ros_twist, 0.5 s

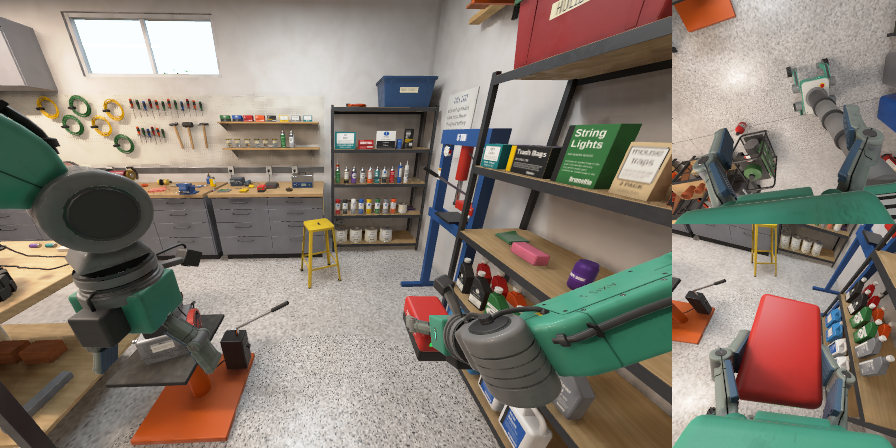R 494 -200 265, 81 0 -59, 0 -100 0, 77. L 335 228 352, 0 0 -100, 0 -100 0, 116. Base. Head 0 22. Camera 134 0 633, 93 0 -38, 0 -100 0

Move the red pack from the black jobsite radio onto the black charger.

right_twist: {linear: {x: 0.000, y: 0.001, z: 0.000}, angular: {x: 0.00, y: 0.00, z: 0.00}}
right_gripper: {position: 0.068}
left_twist: {linear: {x: 0.001, y: 0.002, z: 0.000}, angular: {x: 0.00, y: 0.00, z: 0.00}}
left_gripper: {position: 0.116}
cmd_vel: {linear: {x: 0.091, y: -0.027}, angular: {z: 0.027}}
head: {pan: 0.00, tilt: 0.00}
